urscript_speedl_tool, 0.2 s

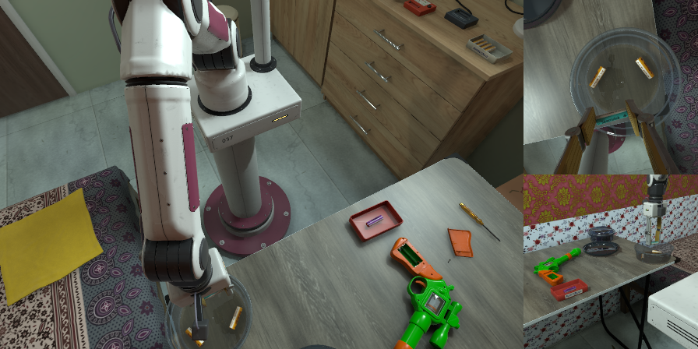R -137 675 131, 1 100 0, -91 1 -41, 50. Camera 781, -4 84 55, 100 5 0

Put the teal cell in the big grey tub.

speedl(in_tool([-0.010, 0.046, 0.029, 0.00, 0.00, 0.00]), a=5)
rq_move(183)
